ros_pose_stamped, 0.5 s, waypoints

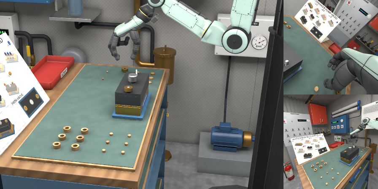R 520 -159 134, 2 1 -100, 99 -12 1, 43, tips 19 25 148, 31 87 150, 8 87 150, -13 49 80. Base. Camera 672 1443 720, -12 -90 -43, -99 13 1
pose: {position: {x: 0.5197, y: -0.1588, z: 0.1342}, orientation: {x: 0.747, y: 0.664, z: 0.009, w: 0.002}}
gripper: {position: 0.0425}
thumb: {thumb_x: 0.0193, thumb_y: 0.0253, thumb_z: 0.1485}
index: {index_x: 0.0311, index_y: 0.0868, index_z: 0.1500}
middle: {middle_x: 0.0079, middle_y: 0.0871, middle_z: 0.1497}
ring: {ring_x: -0.0133, ring_y: 0.0487, ring_z: 0.0796}
base: {forward: 0.0000, left: 0.0000, turn_left: 0.000}

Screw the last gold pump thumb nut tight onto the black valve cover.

pose: {position: {x: 0.5126, y: -0.2741, z: 0.0713}, orientation: {x: 0.644, y: 0.765, z: 0.006, w: 0.006}}
gripper: {position: 0.0424}
thumb: {thumb_x: 0.0197, thumb_y: 0.0250, thumb_z: 0.1485}
index: {index_x: 0.0310, index_y: 0.0873, index_z: 0.1504}
ring: {ring_x: -0.0133, ring_y: 0.0487, ring_z: 0.0797}
